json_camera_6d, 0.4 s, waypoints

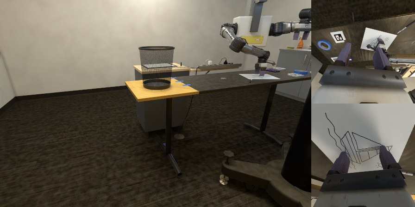R 971 -279 1596, 0 93 37, -4 37 -93, 80. L 1134 -513 1338, 1 93 37, -100 1 -1, 60. Base. Camera 1111, -1 -93 -37
{"right": {"position": [0.971, -0.279, 1.596], "rotation": [0.999, 0.011, -0.035, -0.037, 0.375, -0.926], "gripper": 0.080}, "left": {"position": [1.134, -0.513, 1.338], "rotation": [0.012, 0.371, -0.929, -1.000, 0.011, -0.009], "gripper": 0.060}, "base": [0.000, 0.000, 0.000]}

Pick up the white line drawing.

{"right": {"position": [0.970, -0.265, 1.602], "rotation": [0.999, 0.011, -0.035, -0.037, 0.375, -0.926], "gripper": 0.080}, "left": {"position": [1.134, -0.513, 1.338], "rotation": [0.012, 0.373, -0.928, -1.000, -0.001, -0.014], "gripper": 0.060}, "base": [0.000, 0.000, 0.000]}
